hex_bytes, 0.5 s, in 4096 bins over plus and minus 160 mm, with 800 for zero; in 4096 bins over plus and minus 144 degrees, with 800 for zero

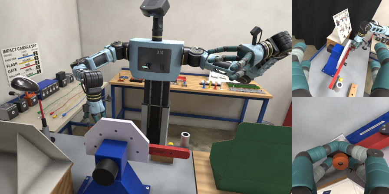R -205 462 722, -1 100 0, 76 1 -65, 0, tips 19 -8 126, 19 2 124, -19 20 131, -19 -20 131. L 258 135 619, -94 30 -18, -25 -20 95, 112, tips 18 66 131, 19 -66 131, -19 -66 131, -19 66 131. Base. Camera 1513, 2 39 92, 100 -4 0

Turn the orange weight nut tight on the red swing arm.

7EA7A27F57FF7FC6A6BFB80065D8B4800A3B929800A4A95580059C964800800800800800800000800800800800800800800800800800800800800800800
